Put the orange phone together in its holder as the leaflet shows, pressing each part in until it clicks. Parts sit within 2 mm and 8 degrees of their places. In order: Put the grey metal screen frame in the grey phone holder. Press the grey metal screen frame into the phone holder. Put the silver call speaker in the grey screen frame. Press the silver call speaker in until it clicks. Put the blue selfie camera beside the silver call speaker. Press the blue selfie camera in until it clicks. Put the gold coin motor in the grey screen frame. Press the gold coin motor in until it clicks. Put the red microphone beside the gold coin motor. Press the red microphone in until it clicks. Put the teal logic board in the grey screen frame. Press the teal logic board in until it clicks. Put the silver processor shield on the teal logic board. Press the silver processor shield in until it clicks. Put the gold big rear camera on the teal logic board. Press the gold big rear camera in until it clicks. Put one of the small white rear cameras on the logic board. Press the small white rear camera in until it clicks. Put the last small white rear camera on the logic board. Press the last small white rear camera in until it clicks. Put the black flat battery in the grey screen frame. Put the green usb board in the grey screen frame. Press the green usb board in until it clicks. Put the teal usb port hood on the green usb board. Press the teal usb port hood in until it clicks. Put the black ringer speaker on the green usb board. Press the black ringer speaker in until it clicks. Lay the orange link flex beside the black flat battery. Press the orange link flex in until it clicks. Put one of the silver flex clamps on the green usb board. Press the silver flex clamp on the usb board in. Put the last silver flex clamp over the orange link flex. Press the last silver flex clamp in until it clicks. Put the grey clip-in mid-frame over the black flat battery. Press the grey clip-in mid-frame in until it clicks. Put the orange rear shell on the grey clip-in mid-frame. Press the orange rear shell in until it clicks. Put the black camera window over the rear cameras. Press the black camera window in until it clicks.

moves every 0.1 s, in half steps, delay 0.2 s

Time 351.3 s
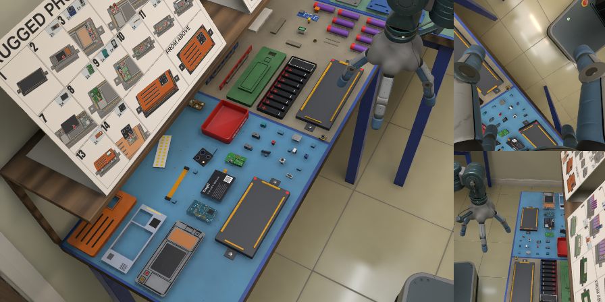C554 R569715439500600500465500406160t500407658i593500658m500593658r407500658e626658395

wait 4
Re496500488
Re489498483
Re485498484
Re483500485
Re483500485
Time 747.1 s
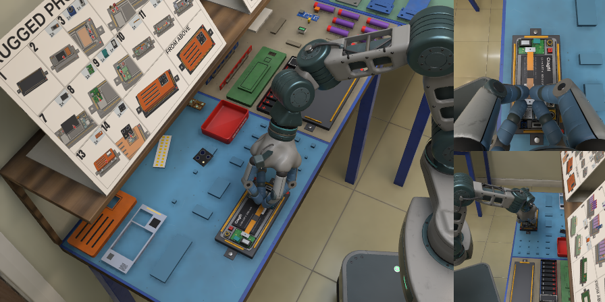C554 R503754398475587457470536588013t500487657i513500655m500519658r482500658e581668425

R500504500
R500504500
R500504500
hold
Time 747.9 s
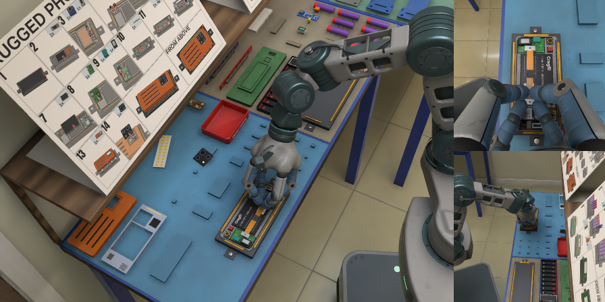C554 R503756399475587457469535588013t500487657i513500655m500519658r482500658e581668425

R499502498t500498500i502500501m500497499r503500499
R499498498t500494500i506500501m500500499r499500499
R499492498t500492501i508500502m500502500r496500500
R499486498t500493501i508500501m500504500r495500500
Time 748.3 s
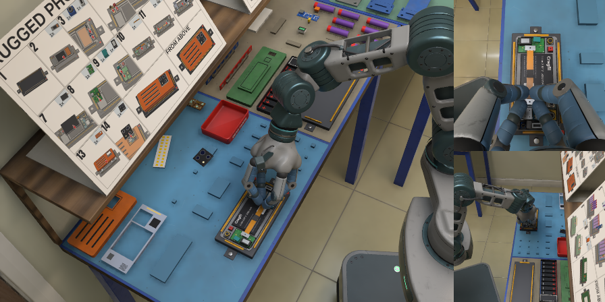C554 R503756399475587457469535588014t500486657i513500656m500519657r482500658e581668425

R500482500t500484500i517500501m500515500r484500500
R500480500
R500484500i510500500m500510500r490500500
R500490500t500497500
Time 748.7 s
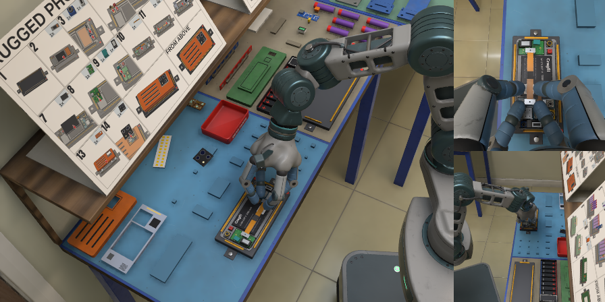C554 R503753398475587457469535588030t500475658i524500657m500525657r476500658e582668425

hold
R500498500
hold
hold
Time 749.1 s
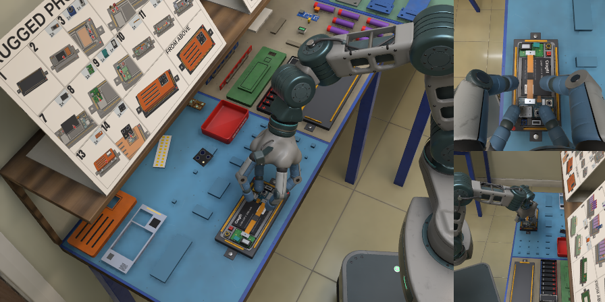C554 R503750398475587457469535588050t500466657i534500657m500534657r466500657e582667424

R512500482
R523502466
R517506473
R505512491
R500514500
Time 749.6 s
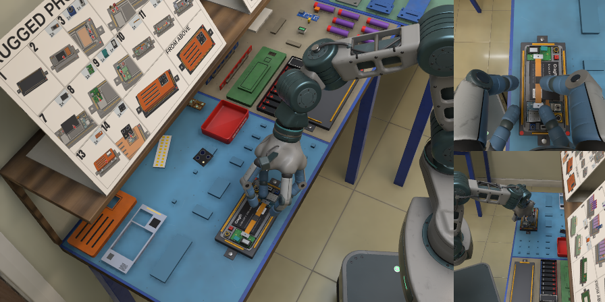C554 R506751394475587457469535588050t500466657i534500657m500534657r466500657e584666423

R500510500
hold
hold
R502500499
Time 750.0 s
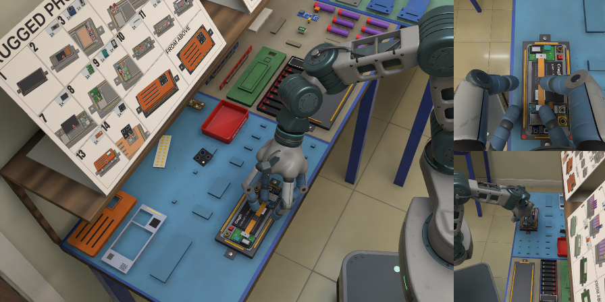C554 R506753394475587457469535588050t500466657i534500657m500534657r466500657e584666423

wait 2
R499502498
R499504498
R500506500
R501508502
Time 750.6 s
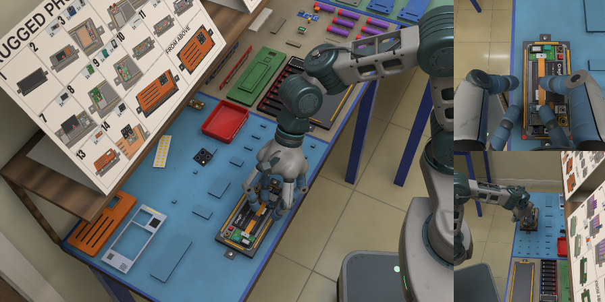C554 R506753394475587457469535588049t500466657i534500657m500534657r466500657e584666423

R501510502
Rm500503501
Rm500504502
R498502501m500505502
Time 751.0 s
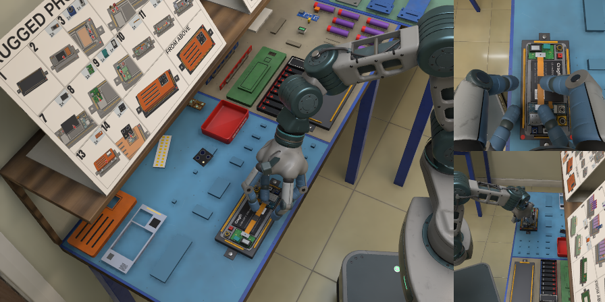C554 R506754394475587457469535588046t500466657i534500657m500531656r466500657e584666423

R494496502m500506503
R495494504
R500492506m500506502
R502490504
R497486503m500501500
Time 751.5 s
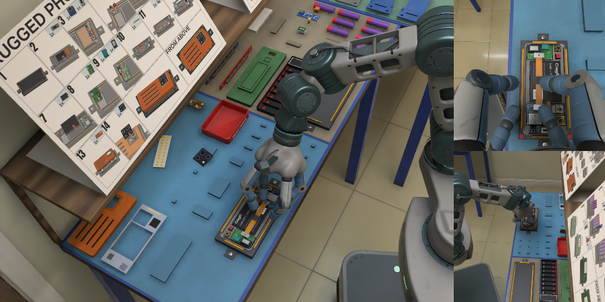C554 R505753394475587457469535588049t500466657i534500657m500534658r466500657e584667423

R484478504m500498499
R473472507m500497499
R478482505
hold
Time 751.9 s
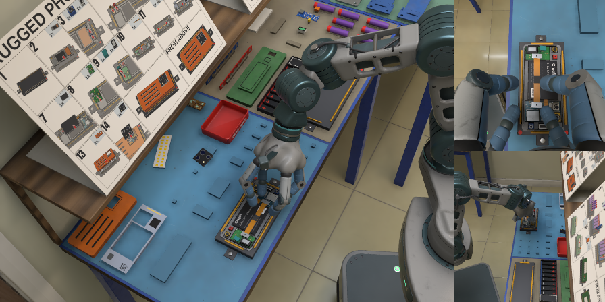C554 R504750396475587457469535588052t500466657i534500657m500537658r466500657e584666423

R500500500
hold
R496500500500502500500t500494500i507500500m500506500r493500500
R478494499498516501500t500490500i511500500m500510500r489500500
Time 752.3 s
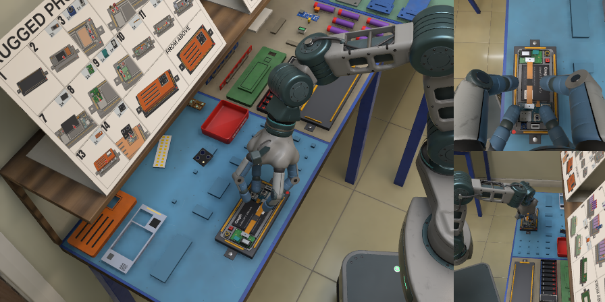C554 R501748396475587457469535588050t500466657i534500657m500535658r466500657e582667424

R454490498497534503500
R425490497495550504500t500495500
R407492496496562506500
R398498495496570506500
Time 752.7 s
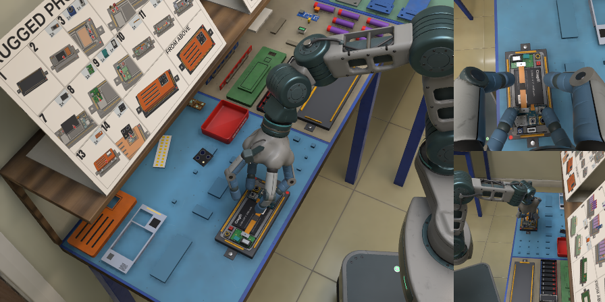C554 R496747396469586459480536591067t500457657i543500657m500543658r457500658e581667423

R397500494497572508500e463508468
R396502496498572510500e449514463
R394502497500570511500
R393504493502570510500
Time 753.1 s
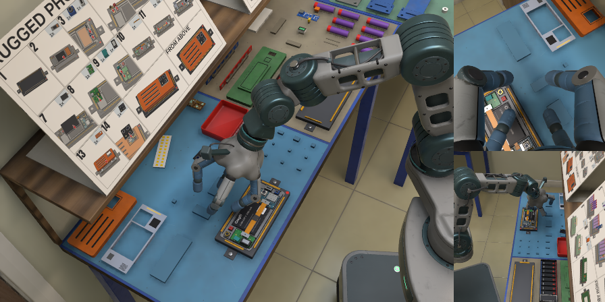C554 R474746396450584476524540589070t500455657i545500657m500545658r455500658e574667417

R393508493502572510500
R395510492502572510500
R399510493504568509500
R419510493506556508500
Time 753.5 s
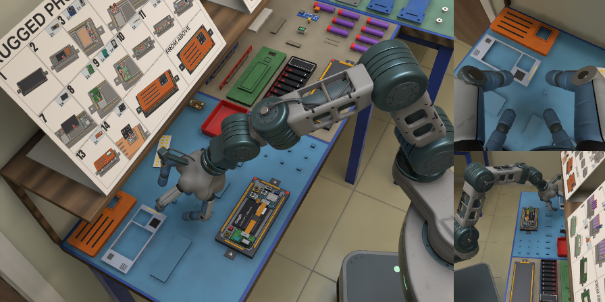C554 R451747396441580505563543565070t500455657i545500657m500545658r455500658e557672406

R445510493505540507500
R473506498504520505500
hold
R501500502501502502500
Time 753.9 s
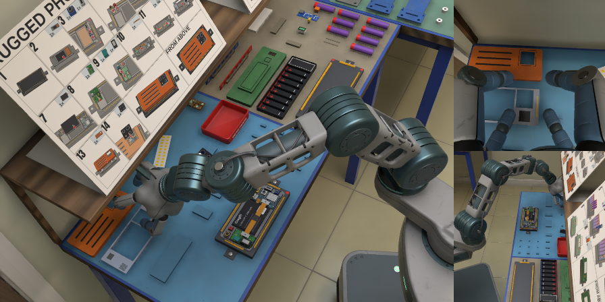C554 R434749395444577530582545536070t500455657i545500657m500545658r455500658e536681390

R500500500
hold
R500502500
R499512498
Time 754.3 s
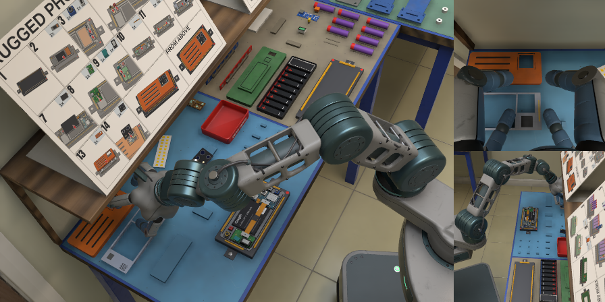C554 R433749395444577532582546534070t500455657i545500657m500545658r455500658e534682389

R498522496
R499524498
R500522500
R500518500
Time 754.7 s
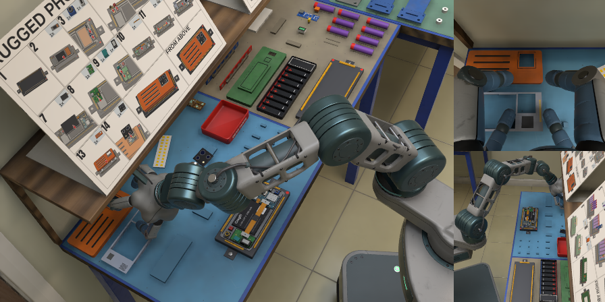C554 R432752395444577532582546534070t500455657i545500657m500545658r455500658e534682388

R500514500
R502508499
R500506500t500505500i494500500m500493500r506500500
Rt500511500i488500500m500488500r512500500
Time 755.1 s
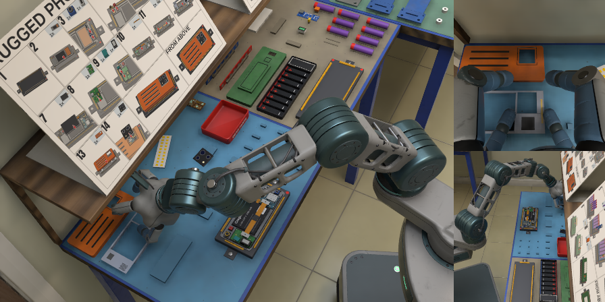C554 R432756395444577532582546534070t500455657i545500657m500545658r455500658e533684388

Rt500511500
Rt500503499i495500498m500494498r505500498
Rt500503498i493500497m500490496r509500496
Rt500506497i487500495m500483493r516500494
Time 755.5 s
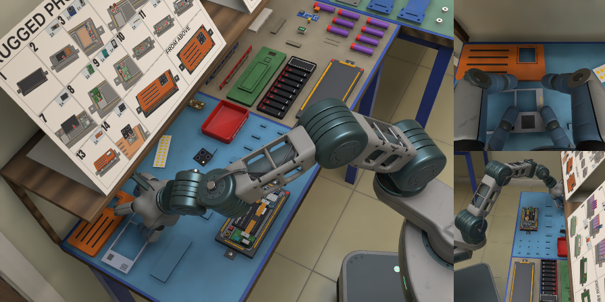C554 R432757395444577532582546534053t500465657i536500657m500537658r463500658e533684388

Rt500507497i487500495m500483493r517500494
Ri492500496
Ri497500498
Ri500500501
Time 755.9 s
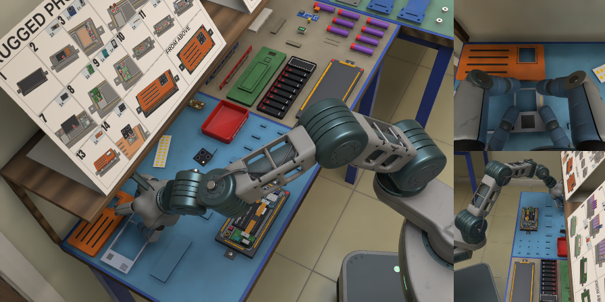C554 R432757395444577532582546534045t500471654i524500653m500535657r464500657e533684388

Ri501500501
Rm500486495
hold
hold
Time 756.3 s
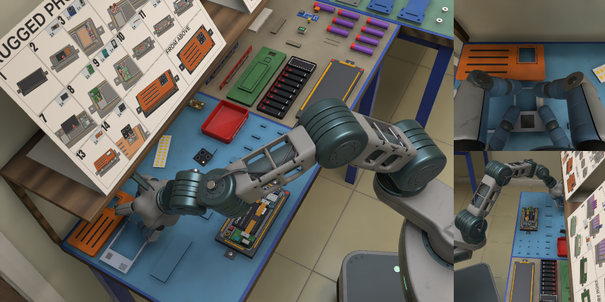C554 R432757395444577532582546534042t500472653i522500652m500534656r465500656e533684388

R500496500
R500494500
R502486499
R502476499i499500500
R500470500
R498472501
